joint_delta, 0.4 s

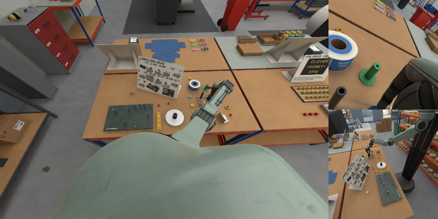R joints 66 48 41 16 -55 -26, 450 -684 92, 0 0 -100, 71 -71 0, 1, tips 19 41 149, 22 70 150, 8 53 88, -13 49 78. Torso joints 755. Base. Head -26 59. Camera 90 -30 859, 45 -23 -86, -45 -89 0

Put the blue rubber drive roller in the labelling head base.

R500494538494469510499t501510497i501492497m500500494r500500495
